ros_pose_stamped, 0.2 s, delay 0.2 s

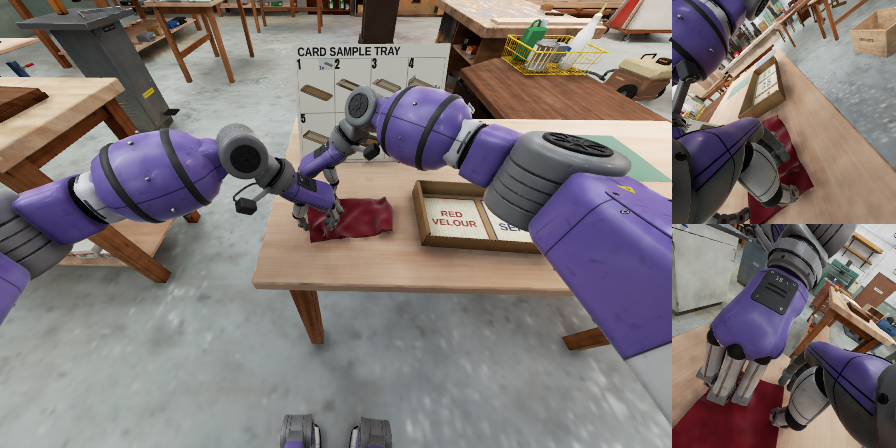R 560 62 885, -6 -1 -100, -9 100 0, 34, tips 15 22 125, 21 71 125, 4 71 125, -13 72 121. L 478 56 880, 5 1 -100, -17 98 0, 36, tips 14 -21 125, 21 -72 125, 4 -72 126, -12 -72 122. Base. Camera 171 3 1275, 62 3 -79, 4 -100 0
right_pose: {position: {x: 0.5602, y: 0.0617, z: 0.8846}, orientation: {x: 0.045, y: -0.999, z: 0.002, w: 0.030}}
right_gripper: {position: 0.0341}
right_thumb: {thumb_x: 0.0152, thumb_y: 0.0222, thumb_z: 0.1248}
right_index: {index_x: 0.0210, index_y: 0.0714, index_z: 0.1254}
right_middle: {middle_x: 0.0037, middle_y: 0.0712, middle_z: 0.1251}
right_ring: {ring_x: -0.0126, ring_y: 0.0717, ring_z: 0.1215}
left_pose: {position: {x: 0.4780, y: 0.0559, z: 0.8800}, orientation: {x: -0.087, y: 0.996, z: 0.004, w: 0.027}}
left_gripper: {position: 0.0361}
left_thumb: {thumb_x: 0.0144, thumb_y: -0.0211, thumb_z: 0.1246}
left_index: {index_x: 0.0209, index_y: -0.0720, index_z: 0.1254}
left_middle: {middle_x: 0.0041, middle_y: -0.0723, middle_z: 0.1257}
left_ring: {ring_x: -0.0125, ring_y: -0.0725, ring_z: 0.1218}
base: {forward: 0.0000, left: 0.0000, turn_left: 0.000}

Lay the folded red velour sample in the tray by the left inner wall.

right_pose: {position: {x: 0.5567, y: 0.0704, z: 0.8560}, orientation: {x: 0.053, y: -0.998, z: 0.001, w: 0.027}}
right_thumb: {thumb_x: 0.0154, thumb_y: 0.0222, thumb_z: 0.1248}
right_middle: {middle_x: 0.0038, middle_y: 0.0713, middle_z: 0.1250}
right_ring: {ring_x: -0.0125, ring_y: 0.0718, ring_z: 0.1214}
left_pose: {position: {x: 0.4787, y: 0.0561, z: 0.8559}, orientation: {x: -0.089, y: 0.996, z: 0.003, w: 0.027}}
left_gripper: {position: 0.0362}
left_thumb: {thumb_x: 0.0146, thumb_y: -0.0209, thumb_z: 0.1247}
left_index: {index_x: 0.0209, index_y: -0.0721, index_z: 0.1254}
left_middle: {middle_x: 0.0041, middle_y: -0.0724, middle_z: 0.1256}
left_ring: {ring_x: -0.0124, ring_y: -0.0725, ring_z: 0.1218}
